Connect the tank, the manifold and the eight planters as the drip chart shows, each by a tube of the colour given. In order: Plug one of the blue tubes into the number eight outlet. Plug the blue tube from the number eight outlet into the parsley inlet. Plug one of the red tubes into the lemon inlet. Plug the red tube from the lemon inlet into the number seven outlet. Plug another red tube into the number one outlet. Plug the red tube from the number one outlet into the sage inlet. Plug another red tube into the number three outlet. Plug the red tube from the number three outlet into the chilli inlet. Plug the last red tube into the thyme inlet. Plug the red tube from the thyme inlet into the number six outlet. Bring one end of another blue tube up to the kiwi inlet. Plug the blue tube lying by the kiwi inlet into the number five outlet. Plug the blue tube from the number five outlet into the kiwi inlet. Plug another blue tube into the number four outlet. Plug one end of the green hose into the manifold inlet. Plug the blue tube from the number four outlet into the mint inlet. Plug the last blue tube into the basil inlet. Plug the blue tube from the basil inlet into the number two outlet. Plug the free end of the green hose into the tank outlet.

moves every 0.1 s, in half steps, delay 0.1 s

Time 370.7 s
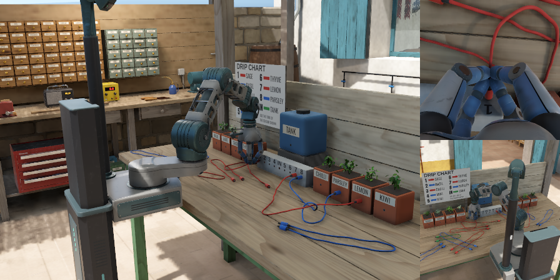C514 R542645720501600501520499598003t500489659i512500658m500511658r486500657e506546667

R513500507503500494500m500485491
R515500507503500494500r514500493
R517500508t500511494
R517500508
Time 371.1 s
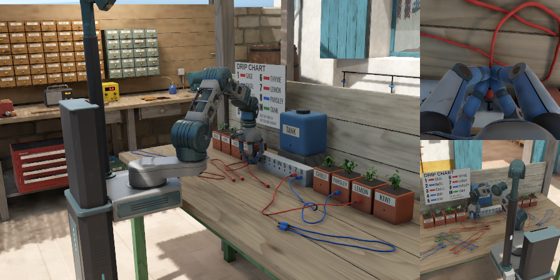C514 R544645721505600503521496598002t500490658i511500658m500511658r487500657e506546667

hold
R513498507
hold
hold
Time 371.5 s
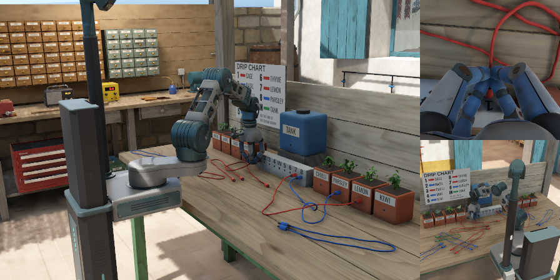C514 R544645721505600502520497598002t500490658i511500658m500511658r487500657e506546667

R504498502t500517490i475500484m500476485r523500486
R498498498t500521487i469500479m500471480r528500482
R500498496t500514491i478500485m500479486r520500487
R502498498t500499497i496500495m500497495r505500496
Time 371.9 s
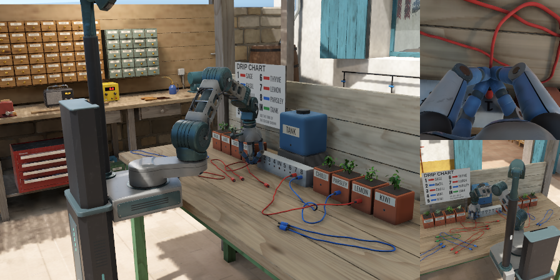C514 R543645721505600503521496598000t500491658i511500658m500510658r487500657e505545666

Rt500490499i509500499m500509499r493500500
Rt500488501i511500500m500511500r492500501
Rt500488502i511500501m500511501r491500502
Rt500495501i505500501m500506501r495500501
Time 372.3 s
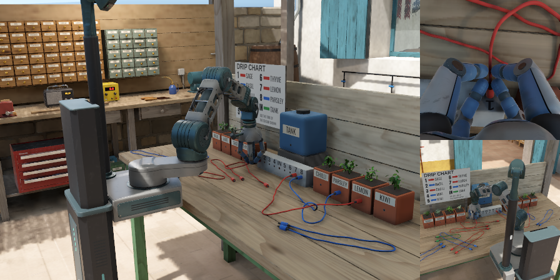C514 R544644721506600503521496598018t500481657i518500657m500518657r481500657e505545666

Rt500499500m500501500r499500500
R498496498t500502500i499500500m500499500
R491478491
R482460478500502500500t500501500
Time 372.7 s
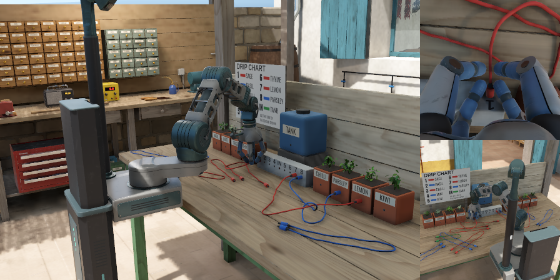C514 R544644721506600503521496598024t500479658i521500657m500521657r479500657e505545666

R479452454500516500500
R484454433500534502500
R493464424500554502500
R501472424498570504500
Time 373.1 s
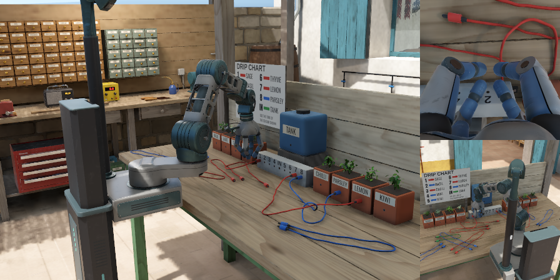C514 R540634710506600503537495593023t500479658i521500657m500521657r479500657e501538656

R507480429498578504500
R512484435498578504500
R514486438500580504500
R514488440500582504500
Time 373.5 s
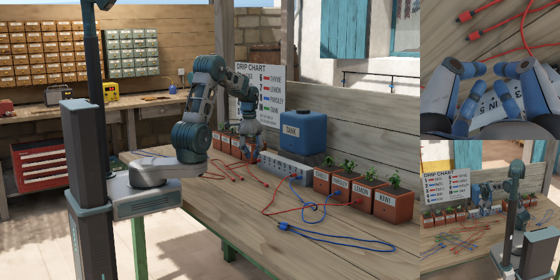C514 R542630695504600499581497558023t500479658i521500657m500521657r479500657e498533646

R518490438500582504500
R522492438500580504500
R526490435502576504500e504498461
R528490435502572502500e504498459
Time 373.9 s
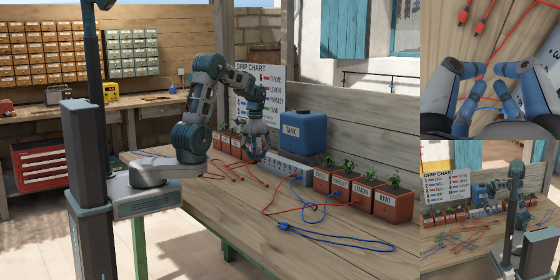C514 R546628682501600499600499501023t500479658i521500657m500521657r479500657e498530639

R528490435502564502500
R526492441502552502500
R523492452500532500500
R518494462500514500500
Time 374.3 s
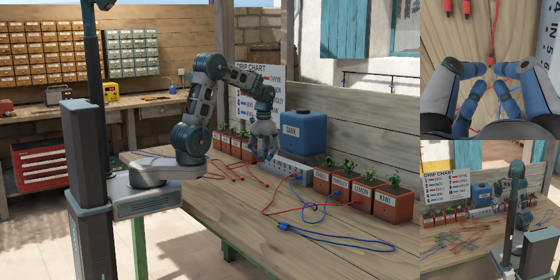C514 R552626669500600500591500459023t500479658i521500657m500521657r479500657e499530631

R510496479
hold
hold
hold
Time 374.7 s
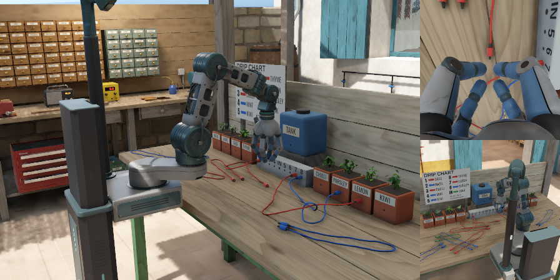C514 R553625665500600501590501456023t500479658i521500657m500521657r479500657e499530628

R493522515500502500500
R489548529
R488572539498504500500
R488582539
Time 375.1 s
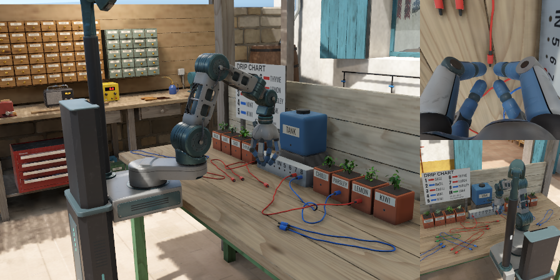C514 R552632669500600500589500455023t500479658i521500657m500521657r479500657e501530631

R491580529500502498500
R494570519502502498500
R497554508
R498540504
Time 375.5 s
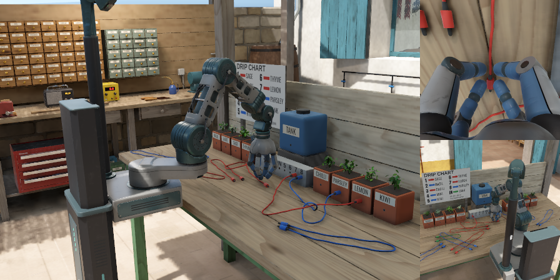C514 R550648674500600500588500453023t500479658i521500657m500521657r479500657e507535640

R498532500
R500528498
R502518498
R502514498t500504500i496500500m500496500r504500500
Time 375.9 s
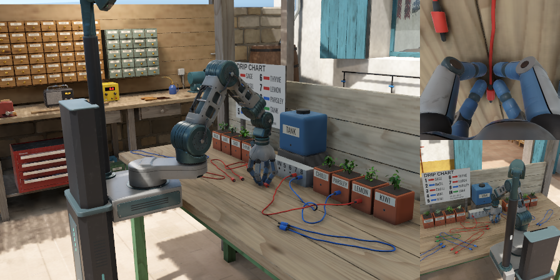C514 R550653675500600500588500453022t500480657i521500657m500521657r479500657e510537643

hold
Ri496500500m500496500
Rt500504500i496500500m500496500r504500500
Rt500504500i496500500m500496500r504500500
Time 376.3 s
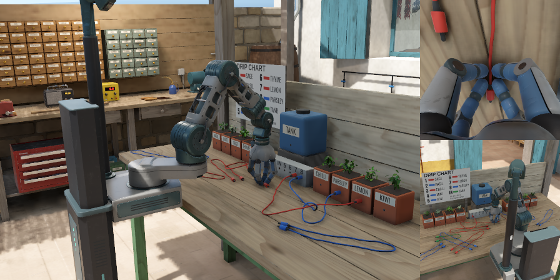C514 R550653675500600501588500453015t500483657i517500657m500518657r483500657e510537642

Rt500504500i496500500m500496500
Rt500504500i496500500m500496500r504500500
Rt500504500i495500500m500496500
Rt500505500m500495500r505500500
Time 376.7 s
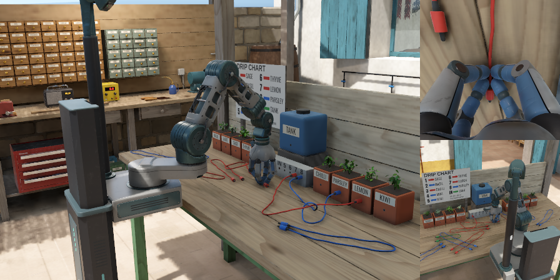C514 R550653675501600501588500453010t500486657i514500658m500515657r485500657e510537642

Rt500506500i494500500m500494500r505500500
Rt500502499i493500499m500493499r506500499
Ri492500499m500492499r507500499
R500516498i496500498m500491498r508500498
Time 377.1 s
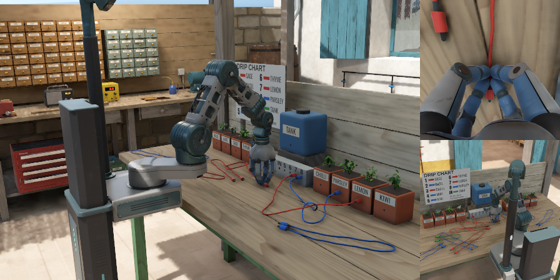C514 R550653675501600501588500453007t500487659i513500659m500514659r486500659e510537642

R500508498m500496498r509500498
R500496498r507500498
R500482500t500505498i490500496m500490495r509500495
R500470500i490500496
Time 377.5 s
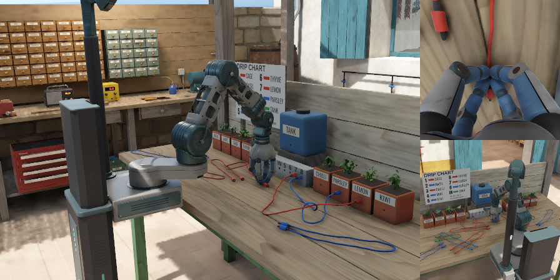C514 R550652675500600500588500453007t500487658i512500659m500513660r487500660e509537642

R500460500
R500460498
R500474498
hold
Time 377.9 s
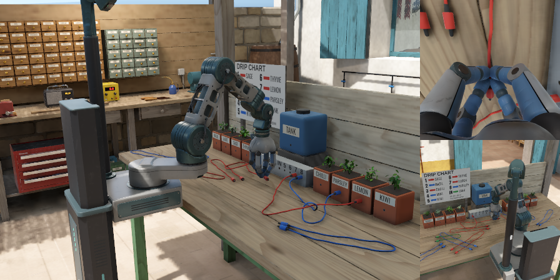C514 R550644675501600500588500453006t500488658i511500659m500513659r488500659e506534639

hold
R500500500
hold
R495494507500498500500
